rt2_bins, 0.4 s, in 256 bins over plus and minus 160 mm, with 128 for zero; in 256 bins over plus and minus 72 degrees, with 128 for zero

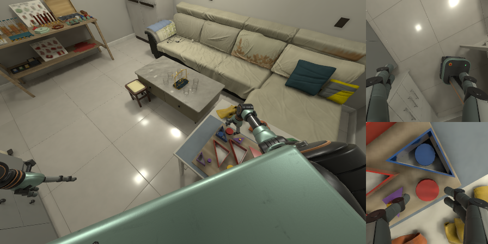R 438 -530 841, 2 0 -100, 100 0 2, 68, tips 0 -43 145, 12 42 147, -12 42 147. L 381 490 1029, 0 0 -100, 0 -100 0, 126, tips 0 75 145, 12 -74 147, -12 -74 147. Base. Head -20 56. Camera 120 -24 1635, 53 -19 -83, -34 -94 0

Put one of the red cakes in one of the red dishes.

0 128 127 109 128 128 128 130 128 131 128 128 125 128 128 125 128 128 128 128 128 128 128 0 128 128 128 128 128 128 128 128 128 128 128 128 128 128
